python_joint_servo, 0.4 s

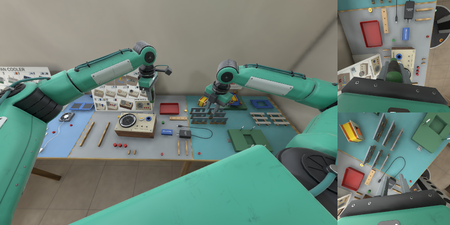R joints 77 79 -75 128 90 -94 -60, 424 -373 188, -1 0 -100, -94 -34 0, 30. L joints 90 4 -82 80 89 -98 -49, 579 -98 235, 0 0 -100, -81 58 0, 29. Torso joints 631. Base. Head -20 49. Camera 129 -29 617, 62 -23 -75, -34 -94 0
right.servo_j([1.351, 1.376, -1.301, 2.243, 1.574, -1.640, -1.056])
right.gripper.move(0.030)
left.servo_j([1.574, 0.064, -1.427, 1.402, 1.548, -1.713, -0.859])
left.gripper.move(0.029)
torso.move(0.631)
base.move(0.000, 0.000, 0.000)
head.move(-0.351, 0.849)

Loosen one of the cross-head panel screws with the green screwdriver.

right.servo_j([1.359, 1.376, -1.295, 2.242, 1.583, -1.649, -1.055])
left.servo_j([1.585, 0.066, -1.430, 1.405, 1.559, -1.716, -1.791])
left.gripper.move(0.000)
torso.move(0.626)
head.move(-0.352, 0.849)
